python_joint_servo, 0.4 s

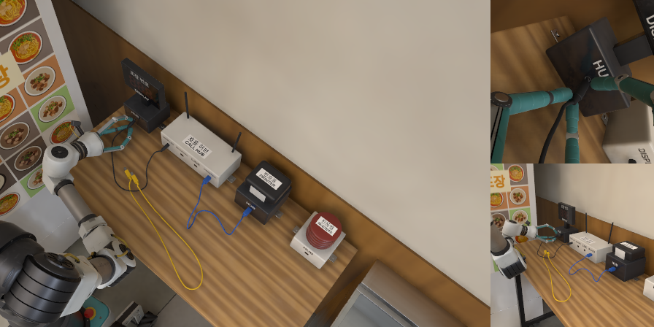R joints 25 0 -71 83 -44 -79 143, 618 112 31, 91 -13 -40, 8 -88 47, 18, tips 0 -7 199, 27 16 200, -8 4 200. Torso joints 366. Base. Camera -18 -569 1335, 48 18 -86, 49 -86 10
arm.servo_j([0.444, -0.005, -1.236, 1.450, -0.766, -1.386, 2.500])
arm.gripper.move(0.018)
arm.move_thumb(0.000, -0.007, 0.199)
arm.move_index(0.027, 0.016, 0.200)
arm.move_middle(-0.008, 0.004, 0.200)
torso.move(0.366)
base.move(0.000, 0.000, 0.000)

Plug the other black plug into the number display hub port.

arm.servo_j([0.447, -0.015, -1.234, 1.451, -0.765, -1.392, 2.492])
arm.move_thumb(0.000, -0.006, 0.200)
arm.move_middle(-0.008, 0.004, 0.199)
